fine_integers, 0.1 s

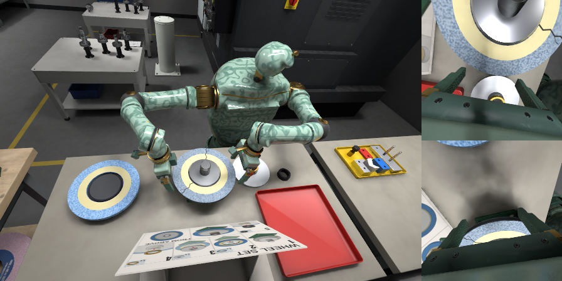R 453 -425 99, 0 20 -98, -100 6 1, 110. L 465 -158 102, -3 -21 -98, -100 5 2, 110. Base. Camera 848 -418 731, -64 22 -74, 21 97 10
45258,-42529,9945,-20514,21778,2168,10978,46485,-15823,10210,20505,-21458,1895,11000,0,0,0

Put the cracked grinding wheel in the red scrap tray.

45263,-42279,8680,-20612,21699,2193,11000,46518,-16073,8982,20513,-21446,1919,11000,0,11,0
